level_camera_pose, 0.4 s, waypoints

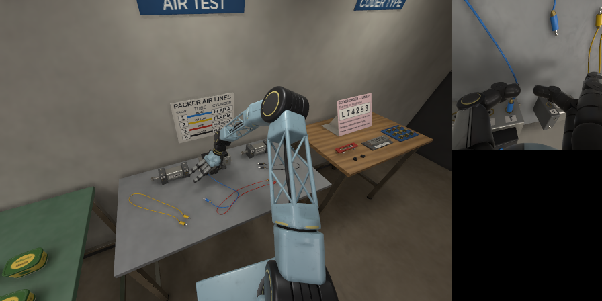R -109 841 742, -34 93 -14, -75 -35 -55, 22, tips 0 -24 158, 30 117 164, 0 22 160, -30 124 157. Base. Camera 916, 0 65 76, 100 0 0
R473710435466593486425465445022t500500500i500500500m500500500r500500500 B500500500

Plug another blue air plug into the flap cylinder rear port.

R474715403485599497450490414022t500499500i500507494
